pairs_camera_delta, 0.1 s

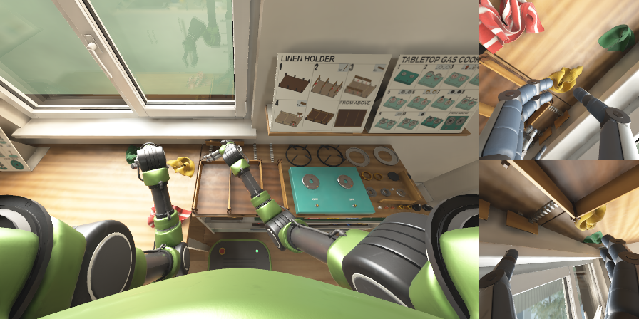R -137 -53 897, -66 3 75, -54 67 -50, 126, tips 0 -74 145, 12 72 146, -12 72 147. L -363 19 737, -17 34 93, -61 -77 17, 32, tips 0 31 146, 12 -18 147, -12 -18 146. Base. Head 0 58. Camera 1678, 0 -53 -85

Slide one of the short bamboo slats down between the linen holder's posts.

R: position x=-3 y=-13 z=-9 rotation rx=-6.3 ry=-14.6 rz=+21.5 grip=-1 index index_x=+0 index_y=+0 index_z=+0 middle middle_x=+0 middle_y=+0 middle_z=+0 | L: position x=+0 y=+0 z=+0 grip=-1 thumb thumb_x=+0 thumb_y=+1 thumb_z=+0 index index_x=+0 index_y=-1 index_z=+0 middle middle_x=+0 middle_y=+0 middle_z=+0 | base forward=+0 left=+0 turn_left=+0.0
